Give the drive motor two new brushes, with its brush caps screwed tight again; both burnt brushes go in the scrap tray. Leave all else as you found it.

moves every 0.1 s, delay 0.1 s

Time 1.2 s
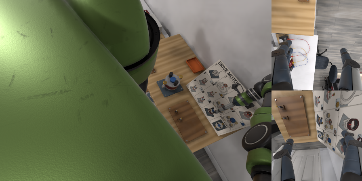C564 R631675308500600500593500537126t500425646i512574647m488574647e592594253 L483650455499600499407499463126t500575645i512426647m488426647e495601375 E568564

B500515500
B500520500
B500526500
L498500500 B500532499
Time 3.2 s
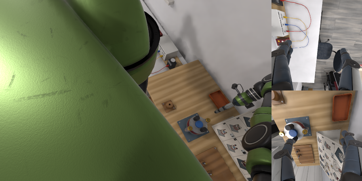C564 R630675308500600500593500537126t500425646i512574647m488574647e591594253 L482650455499600499407499463126t500575645i512426647m488426647e495601374 E568564

B500538500
B500534499
B500529499
B500524500
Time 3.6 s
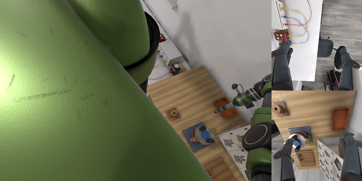C564 R631675308500600500593500537126t500425646i512574647m488574647e592594252 L483650455499600499407499463126t500575645i512426647m488426647e495601374 E568564

B500519500
B500513500
B500507500
hold
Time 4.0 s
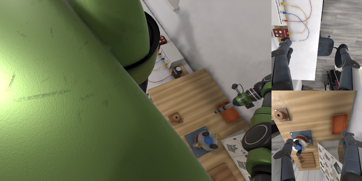C564 R631675308500600500593500537126t500425646i512574647m488574647e592594252 L483650454499600499407499463126t500575645i512426647m488426647e495601373 E568564

hold
hold
hold
hold
